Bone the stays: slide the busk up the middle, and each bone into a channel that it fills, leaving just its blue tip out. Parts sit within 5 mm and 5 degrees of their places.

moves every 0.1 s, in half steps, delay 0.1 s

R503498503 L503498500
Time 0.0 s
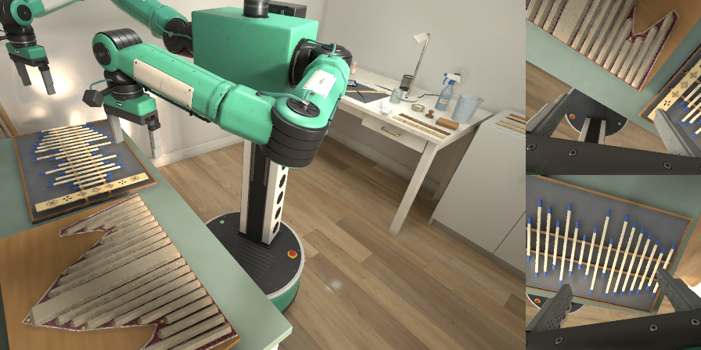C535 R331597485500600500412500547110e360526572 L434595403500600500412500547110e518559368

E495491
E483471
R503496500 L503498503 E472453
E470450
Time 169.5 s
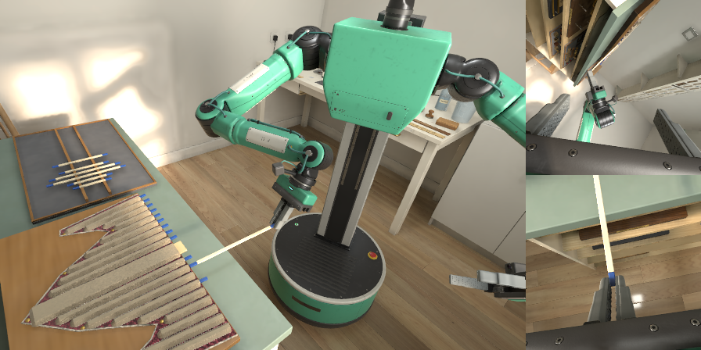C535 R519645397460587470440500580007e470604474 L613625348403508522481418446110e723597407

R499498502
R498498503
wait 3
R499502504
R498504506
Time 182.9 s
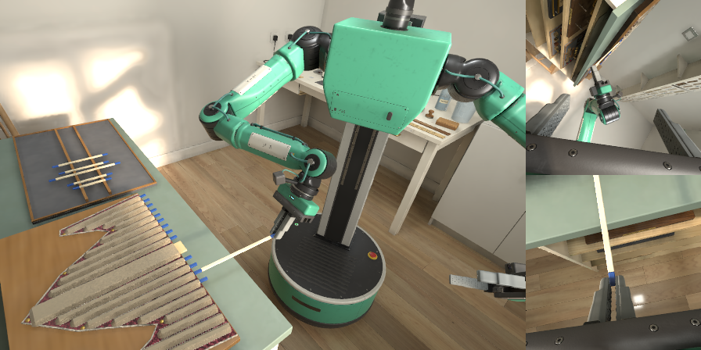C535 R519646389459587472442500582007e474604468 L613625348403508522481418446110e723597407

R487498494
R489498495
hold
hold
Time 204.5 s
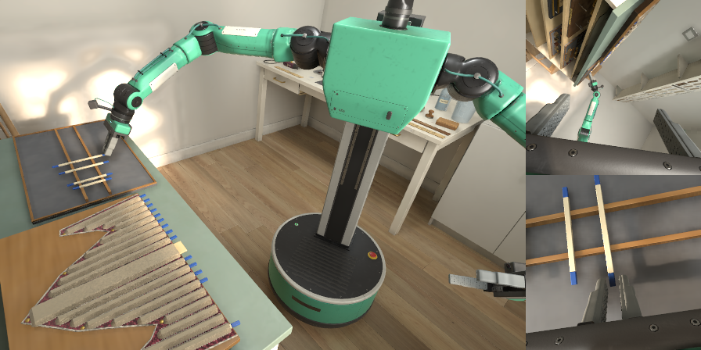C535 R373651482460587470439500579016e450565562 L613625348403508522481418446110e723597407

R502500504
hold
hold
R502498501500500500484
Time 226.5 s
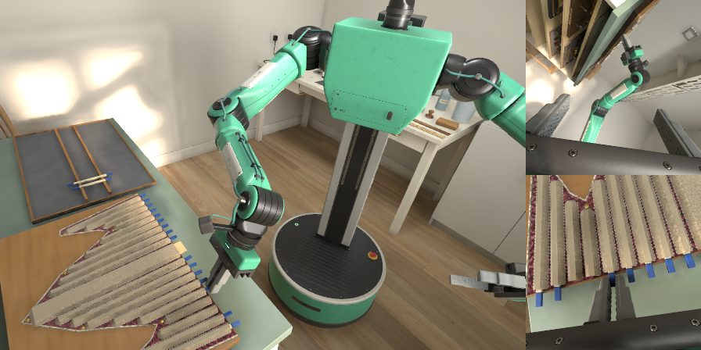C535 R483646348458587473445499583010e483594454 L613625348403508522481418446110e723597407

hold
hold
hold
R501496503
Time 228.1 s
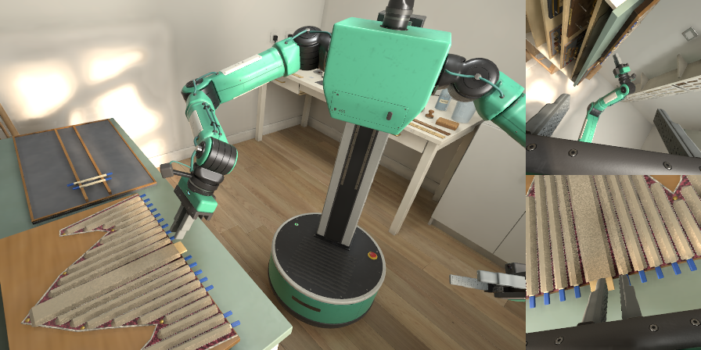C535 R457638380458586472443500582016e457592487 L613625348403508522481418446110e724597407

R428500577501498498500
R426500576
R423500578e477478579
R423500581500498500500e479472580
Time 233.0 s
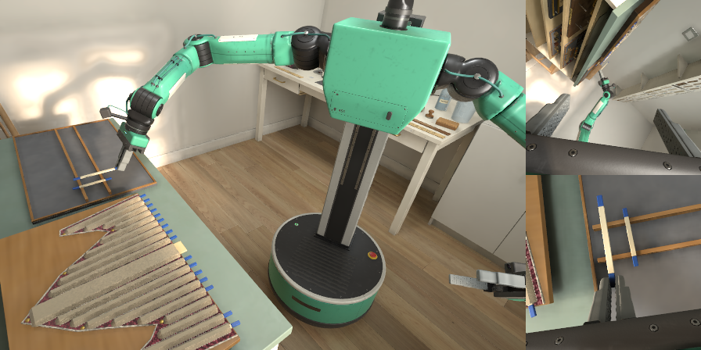C535 R404638441460587471440500580007e447573548 L613625348403508522481418446110e723598407

R589498437
R589500437500502500500
R589502437500502500500
R589500433500502500500
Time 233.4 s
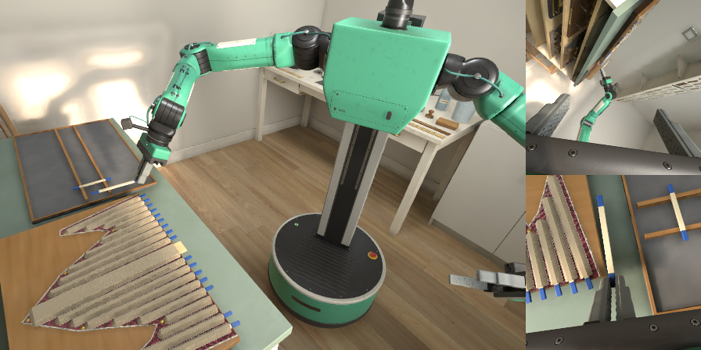C535 R423638427459587471442500581007e446578537 L613625348403508522481418446110e723597407

R589498433500502500500
R588498432500502500500
R589500430e512528411
R592500429499502502500e517526408
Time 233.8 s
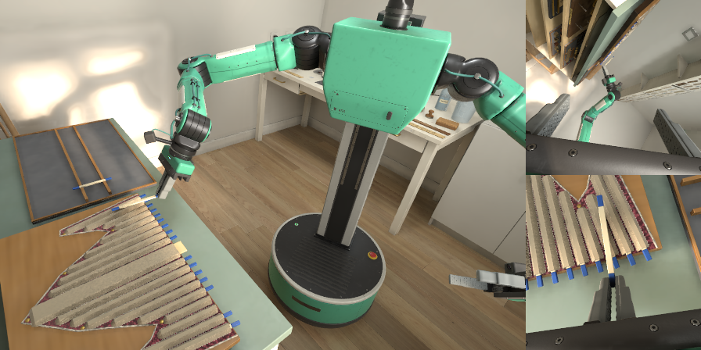C535 R442639411459587472443500582007e447586521 L613625348403508522481418446110e723597407

R589500430e524526405
R585500432500502500500
R587502433
R594502433498502499500
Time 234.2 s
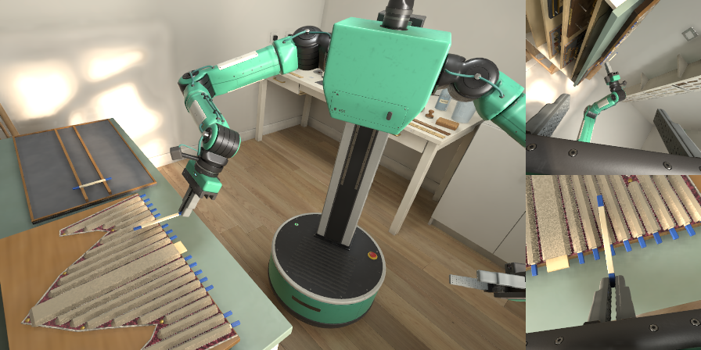C535 R461639396458587473444499583007e452592501 L613625348403508522481418446110e723597407

R597502433e547520403
R594502433500502500500e550512406
R590500436500502500500e555512409
R586498438e559510414
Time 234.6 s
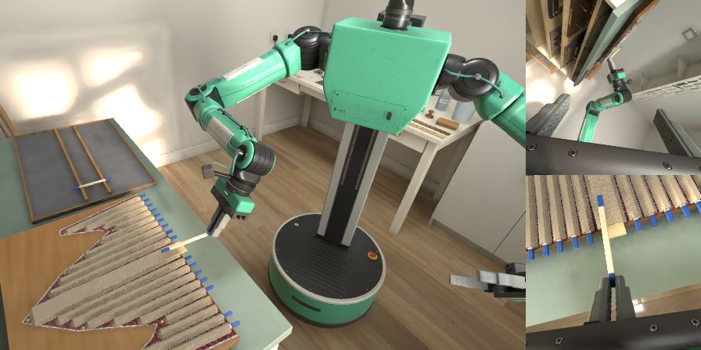C535 R482640381458587474446499584007e461596481 L613625348403508522481418446110e723597407

R588498439498502499500e564508417
R591496438e571506418
R589498437499502502500e577502419
R587500433499502502500e581496420
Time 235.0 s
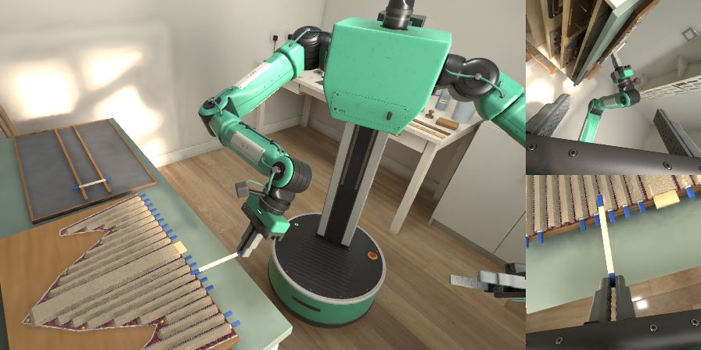C535 R501640366458587474447500585007e475598463 L613625348403508522481418446110e723597407

R575500440
R559502453498500499500
R531512475
R506520495
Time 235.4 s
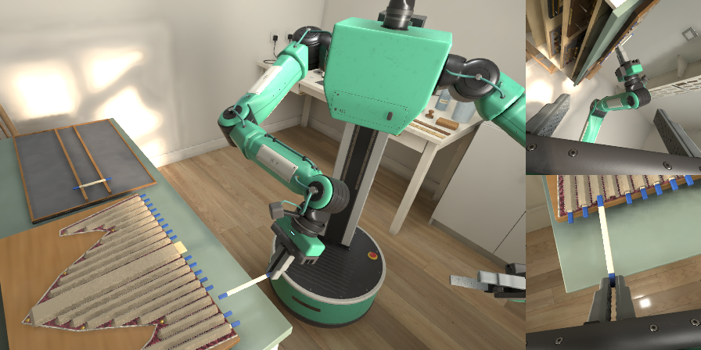C535 R515641355457587475448499586007e491597449 L613625347403508522481418446110e723597407

R496524502
R496518502
R498510503
hold
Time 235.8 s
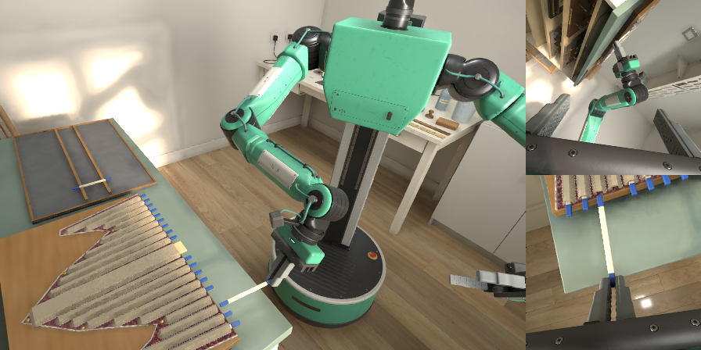C535 R516646354457586474448500585007e492599449 L613625348403508522481418446110e723597407

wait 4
R498498503
hold
R498498503
hold
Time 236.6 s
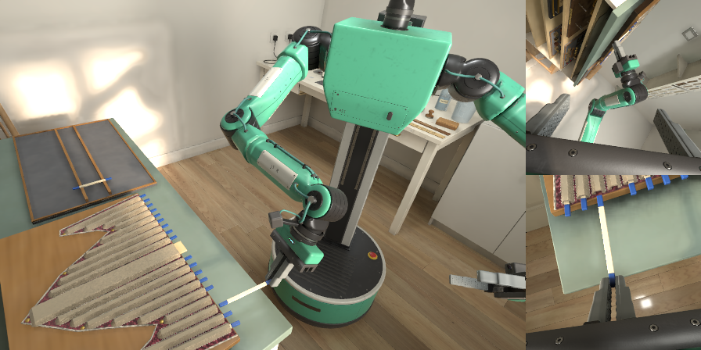C535 R516646354457586474448500585007e492600449 L613625348403508522481418446110e723597407

hold
R499498502
R498498499
R493496495
R486496493500502500500
R483496493
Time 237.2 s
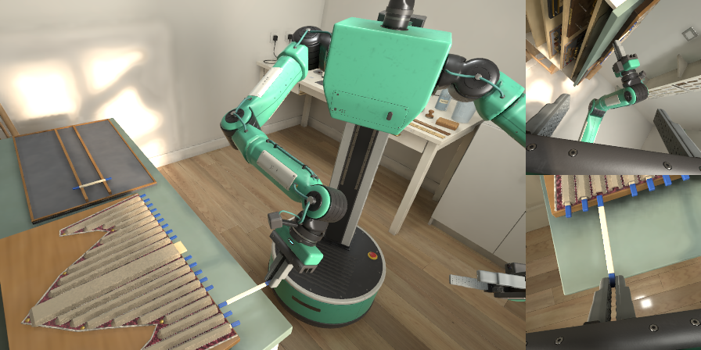C535 R515646353457587474448500585007e492599449 L613625348403508522481418446110e723597407

R485498494500500500500
R489498498
hold
hold
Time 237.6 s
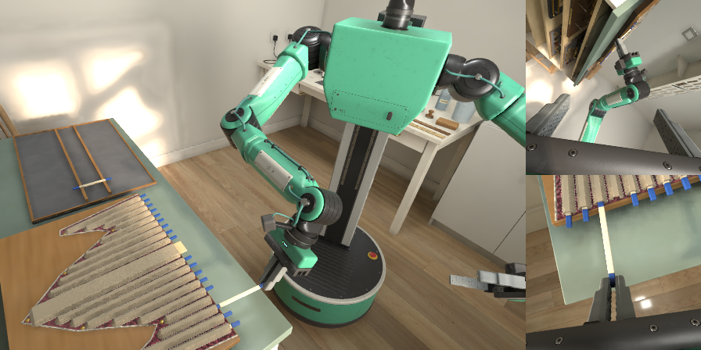C535 R512646351457587475449500586007e492599448 L613625348403508522481418446110e723597407

R478496490
R454496476e500480490
R439496468
R434498465
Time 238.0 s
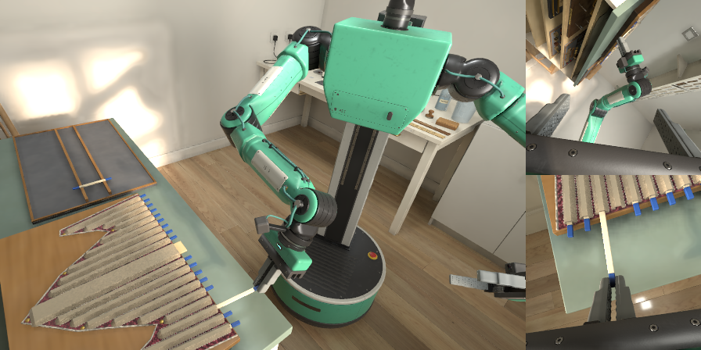C535 R508645349457587475449499586007e492597448 L613625348403508522481418446110e723597407

R437498464
R440498467
R456496475
R473496486
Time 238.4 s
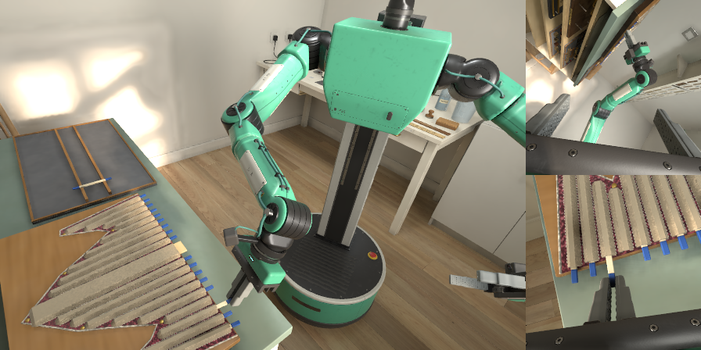C535 R494646340457587475449499586007e494593445 L613625348403508522481418446110e724597407

R486496495
hold
hold
hold
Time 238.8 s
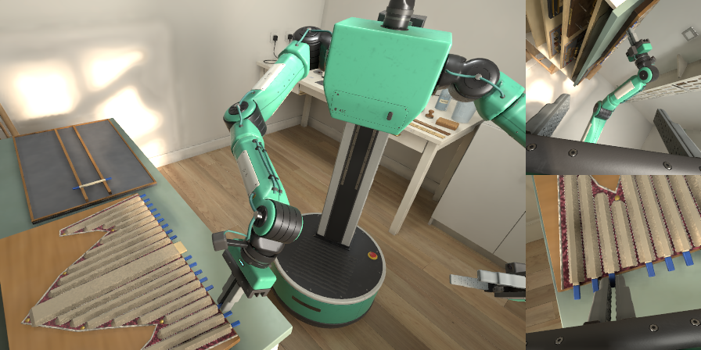C535 R491646338458587475448499586007e495592444 L614625348403508522481418446110e724597407

R493496500499500502515
R492496502499500502509
R498498503
hold
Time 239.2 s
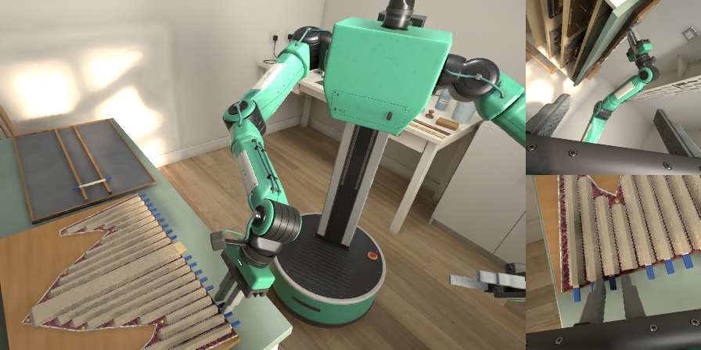C535 R490645338457587475448499586016e495592444 L613625348403508522481418446110e723597407

R503486507
R511468512
R499460526
R469468549e445492535
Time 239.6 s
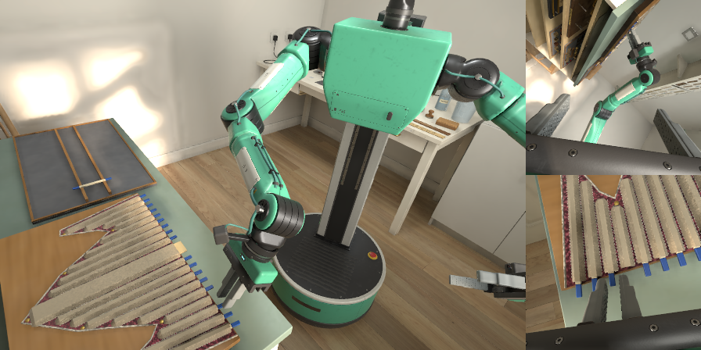C535 R491641340457587475448499586016e493591444 L613625348403508522481418446110e723597407

R441482569500498500500
R428494577
R425502582501498498500
R426502583501498498500
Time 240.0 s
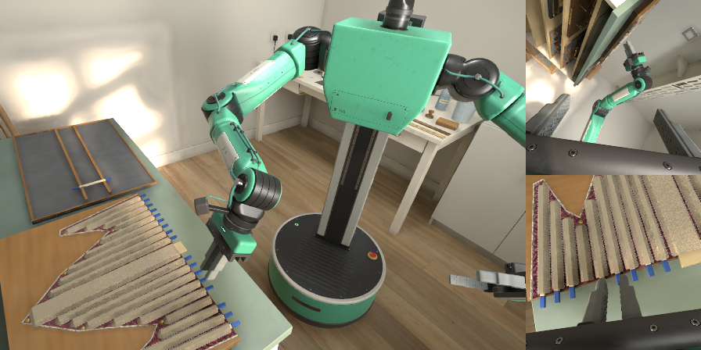C535 R479638354457586474447500585016e478592456 L613625348403508522481418446110e724597407

R426500580500498500500e437502578
R426500580500498500500e441496579
R423500581500498500500e448496580
R421500580500498500500e454494582
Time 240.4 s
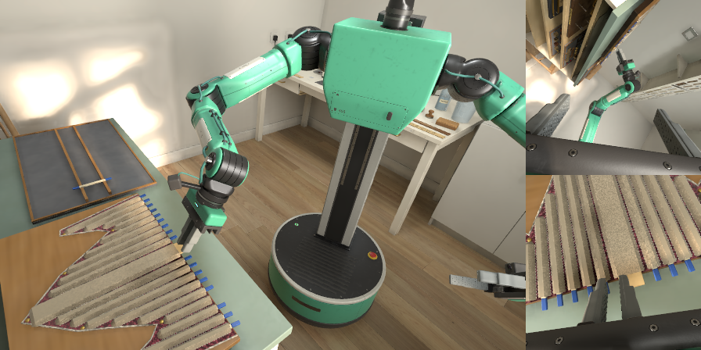C535 R465638369458586473446500584016e464593474 L613625348403508522481418446110e724597407

R421500580501498498500e458492583
R421498580501498498500e462488581
R424496579500498500500
R426498583
